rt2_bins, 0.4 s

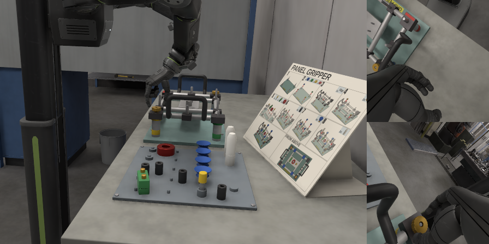R 298 -177 115, 0 0 -100, -96 -28 0, 24, tips 13 14 105, 13 64 105, 5 37 62, -8 34 56, -17 32 50. L 452 348 203, 29 66 -69, 9 70 71, 32, tips 12 -17 104, 20 -61 106, 5 -62 105, -8 -34 55, -18 -33 50. Base. Camera 280 -1235 364, 10 96 -28, 100 -9 5

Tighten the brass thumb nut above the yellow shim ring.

0 128 128 120 128 128 128 180 128 128 128 128 128 128 128 128 128 128 128 128 128 128 128 128 128 128 128 128 128 153 128 128 128 128 128 128 128 128 128 128 128 128 128 128 128 128 128 128
